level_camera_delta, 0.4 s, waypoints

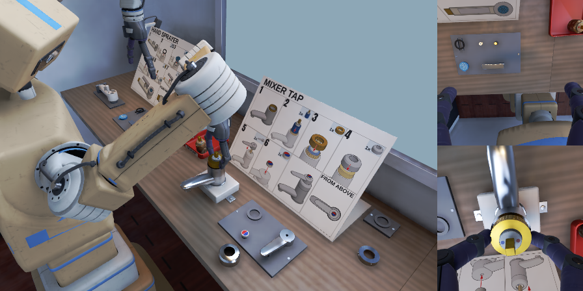R -3 566 661, 0 100 0, -49 0 87, 39, tips 0 -27 145, 0 28 146. L -247 406 929, 0 100 0, 64 0 -77, 126, tips 0 75 146, 0 -74 147. Base. Camera 677, 0 62 79, 100 0 0

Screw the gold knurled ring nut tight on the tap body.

R497500497500595501485t500534484i500452474 L500500499500500500500 B500500500
